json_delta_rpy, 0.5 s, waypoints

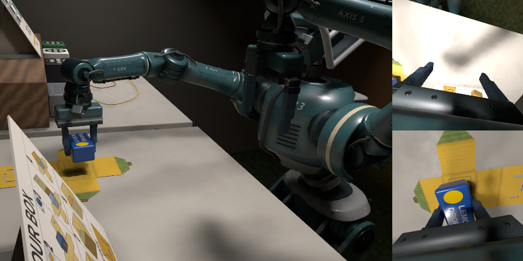R 629 -151 61, -1 0 -100, 100 8 -1, 56. L 343 237 273, 0 0 -100, 0 100 0, 110. Base. Camera 724 758 474, -40 -84 -36, -91 40 9

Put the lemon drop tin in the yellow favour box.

{"right": {"position": {"x": 7.8, "y": -1.6, "z": -21.5}, "rotation": {"roll": 0.0, "pitch": -0.2, "yaw": -4.8}, "grip": 0.48}, "left": {"position": {"x": -0.2, "y": -0.1, "z": 0.0}}}
